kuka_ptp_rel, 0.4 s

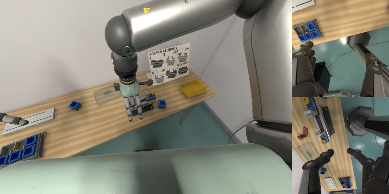R joints 120 6 -101 114 -70 23 9, 387 49 312, 1 2 -100, -98 -18 -2, 33, tips 0 -26 144, 23 102 129, 0 25 147, -23 100 132. L joints 34 131 -19 132 -80 38 -154, 266 476 406, 0 0 -100, 0 -100 0, 126, tips 0 76 145, 23 -74 147, 0 -74 147, -23 -74 147. Torso joints 864. Base. Camera 125 0 719, 56 -4 -83, -7 -100 0

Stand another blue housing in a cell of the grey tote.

R: PTP_REL {A1 1.64, A2 8.95, A3 -3.50, A4 2.29, A5 -0.62, A6 0.72, A7 -5.00}
R: GRIP(33.2)
L: PTP_REL {A1 0.05, A2 -0.08, A3 -0.31, A4 -0.11, A5 0.05, A6 -0.18, A7 -0.18}
